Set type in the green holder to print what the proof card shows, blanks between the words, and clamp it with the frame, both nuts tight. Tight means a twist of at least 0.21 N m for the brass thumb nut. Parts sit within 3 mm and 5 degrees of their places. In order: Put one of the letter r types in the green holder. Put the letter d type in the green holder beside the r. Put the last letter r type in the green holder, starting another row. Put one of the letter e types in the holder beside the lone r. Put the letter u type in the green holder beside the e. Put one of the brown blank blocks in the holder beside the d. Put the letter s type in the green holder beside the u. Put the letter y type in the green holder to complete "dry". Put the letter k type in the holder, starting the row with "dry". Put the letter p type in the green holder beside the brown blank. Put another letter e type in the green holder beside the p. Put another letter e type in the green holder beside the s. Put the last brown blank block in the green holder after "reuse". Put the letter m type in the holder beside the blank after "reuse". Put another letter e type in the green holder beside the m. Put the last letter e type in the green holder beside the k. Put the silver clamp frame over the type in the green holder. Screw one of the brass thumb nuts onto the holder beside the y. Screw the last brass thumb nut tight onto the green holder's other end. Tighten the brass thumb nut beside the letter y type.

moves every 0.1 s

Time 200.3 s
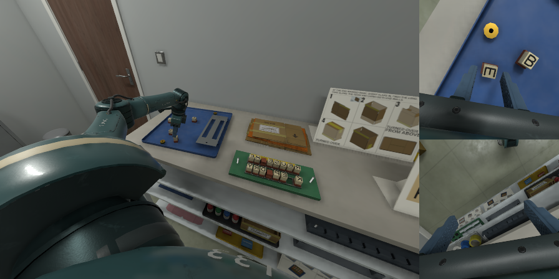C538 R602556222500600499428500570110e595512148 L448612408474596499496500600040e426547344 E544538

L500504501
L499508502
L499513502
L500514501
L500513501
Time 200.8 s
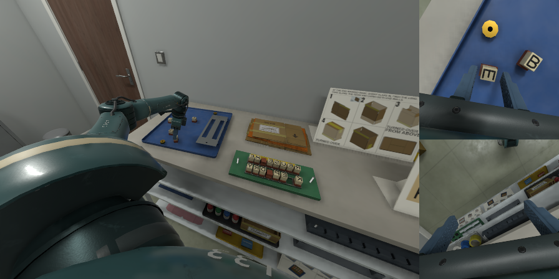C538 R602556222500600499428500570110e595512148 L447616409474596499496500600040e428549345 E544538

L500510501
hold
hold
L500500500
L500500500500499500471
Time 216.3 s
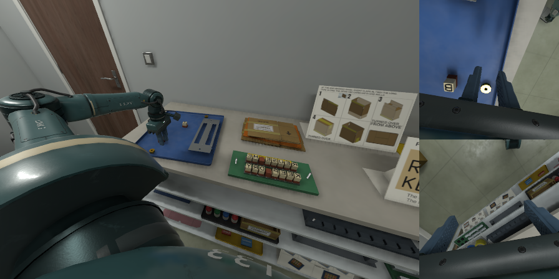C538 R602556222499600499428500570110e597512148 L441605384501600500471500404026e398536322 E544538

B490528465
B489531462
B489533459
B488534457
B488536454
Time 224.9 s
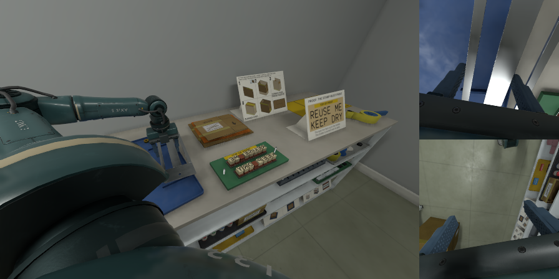C538 R602556222500600499428500570110e595511147 L451604364502600499594498535075e393532317 E544538

L545498501499520497500
L545499501499521497500
L546500502500521496500
L545500501500520496500
L545499501500520496500
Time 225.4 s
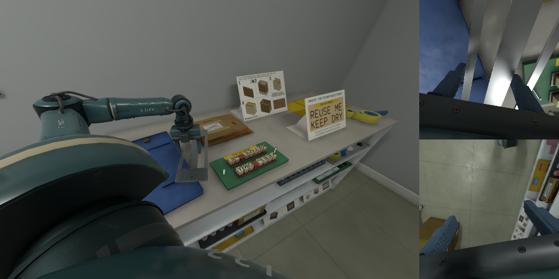C538 R602556222500600499428500570110e595511147 L473605364506600496600494501075e405540331 E544538

L545498501500521497500
L545497500500521497500
L545497500499521496500
L545498500499520496500e537509520
L545499500500520497500
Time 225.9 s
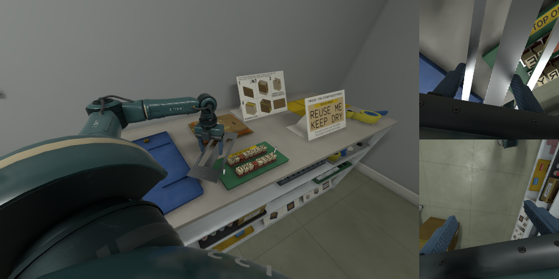C538 R602556222500600499428500570110e595511147 L499604365510599491591488460075e422547343 E544538

L546499500500521497500
L545499500499521496500
L544498500499520496500
L544498500500520496500
L544498500500520497500
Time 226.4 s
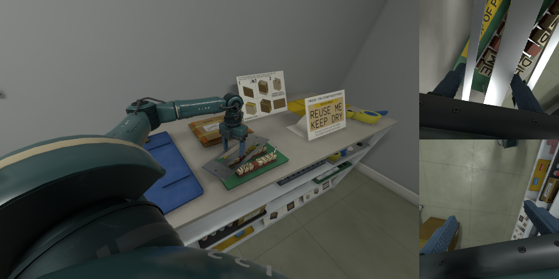C538 R602556222500600499428500570110e595511147 L523604365511598486568482429075e444551349 E544538

L545498500500521497500
L543500501500519497500
L533502501500515497500
L521503501500510498500
L510503500
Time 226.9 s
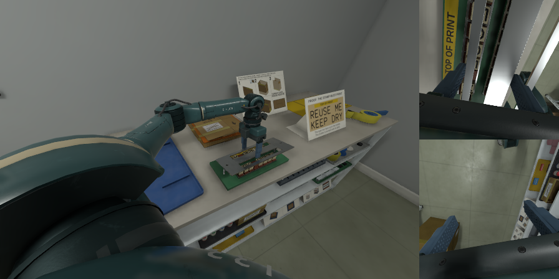C538 R602556222500600499428500570110e595511148 L540605366509598482546480413075e464553350 E544538

L503502500500501499500
hold
hold
hold
L498500503499499500500
L496502506
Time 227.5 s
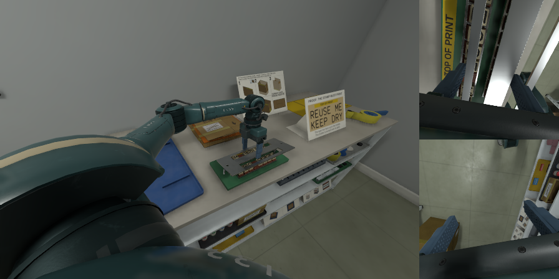C538 R602556222500600499428500570110e595511148 L541606366510598482545480413075e465553350 E544538

L494503509499499499500
L494504509
L497504507
L499504503500500500500
L500505501
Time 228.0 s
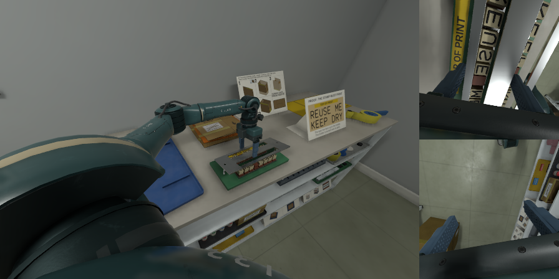C538 R602556222500600499428500570110e595511147 L539609370511598481546479414075e465554349 E544538

L500506499
L500505499
L501503499
L501501499
L501500498
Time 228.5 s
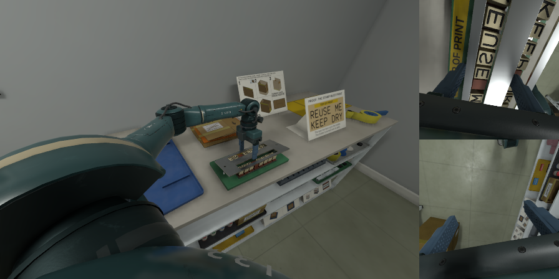C538 R602556222500600499428500570110e595511147 L539612369510598481546479414075e465555349 E544538

L501501498
L500502499
L500503500
L500504500
L499504501
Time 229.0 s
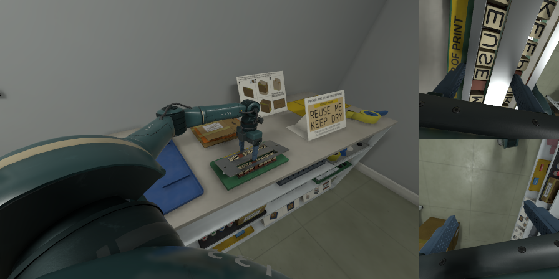C538 R602556222500600499428500570110e595511148 L539612369510598482546479414075e465556349 E544538

L498504502
L498504501
L498504499
L498504497
L499504497
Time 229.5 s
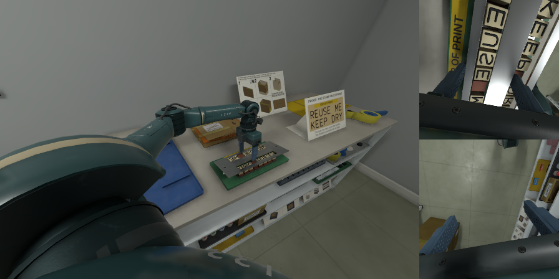C538 R602556222499600499428500570110e595511148 L538614369510598482545479413075e464556349 E544538

L502499499
L503499499
L503499500
L502499501
hold
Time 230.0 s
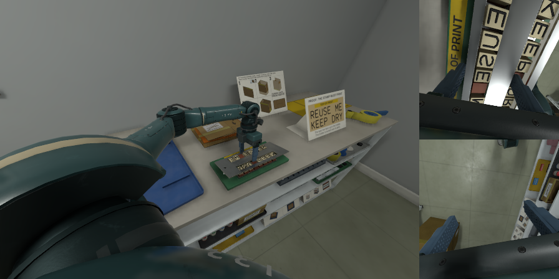C538 R602556222500600499428500570110e595511147 L539614369510598481546479413075e465556349 E544538

L501499502
L500499502
L499499502
L499500501
L500501500
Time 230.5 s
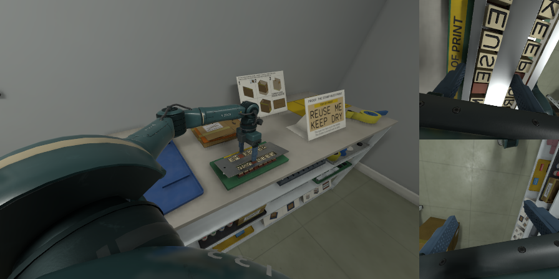C538 R602556222500600499428500570110e595511148 L539614369510598481545479413075e465556349 E544538

L500501499
L501500499501499501500
L501500499503499502500
L501499499504499502500
L501498499504499502500
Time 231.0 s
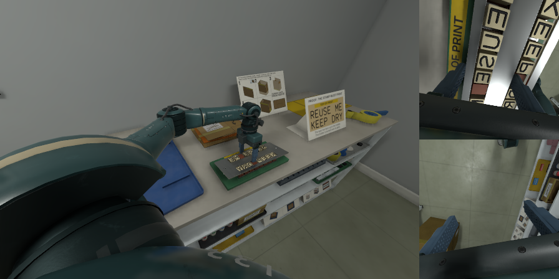C538 R602556222500600499428500570110e595511147 L539615369508598485545483413075e465556349 E544538

L501497499505499502500
L501497499505499502500
L500497500504499502500
hold
hold
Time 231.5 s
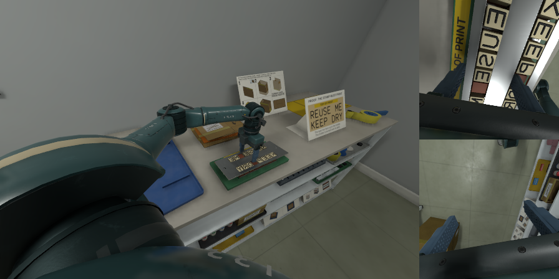C538 R602556222500600499428500570110e595511148 L539614369504600493546492412075e466555349 E544538

L501499499
hold
L501500499500499500514
L501500499500499500508
hold
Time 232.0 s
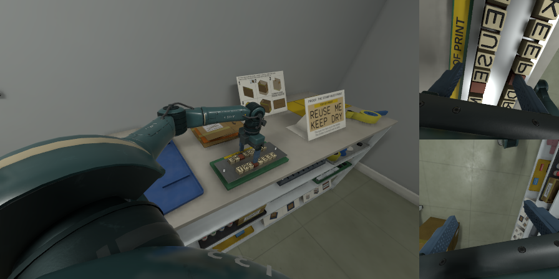C538 R602556222500600499428500570110e595511148 L539614369505600493546492412083e466555349 E544538

hold
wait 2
L499499500
L499495500
L499488500
L499477500
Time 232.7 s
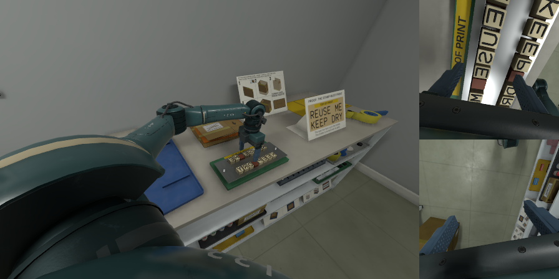C538 R602556222500600499428500570110e595511148 L539612369504600493547492412083e466554349 E544538

L499470500
L500474500
L500483500
L501492500
hold
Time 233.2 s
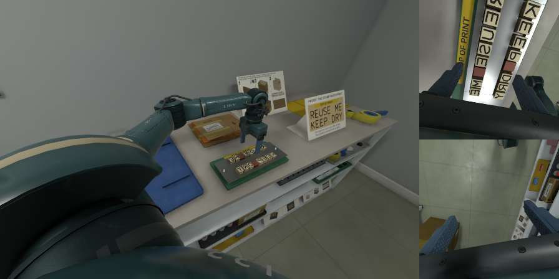C538 R602556222500600499428500570110e595511148 L539601369504600493547492412083e465550350 E544538

L500500500
hold
L499500501
L493501502500496501500
L483501505500491501500
L466501510500483501500
L451501514500476501500
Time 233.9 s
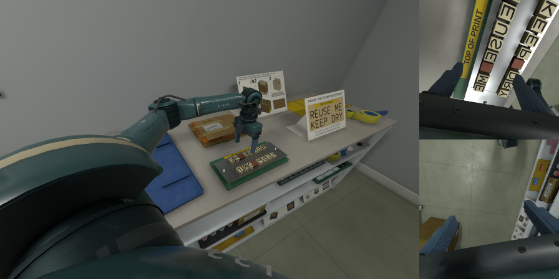C538 R602556222499600499428500570110e595511148 L531601371504600494558492419083e458550351 E544538

L441502516500471502500
L438503516500469502500
L438504518499469502500
L438505520499469502500
L439504520500469502500
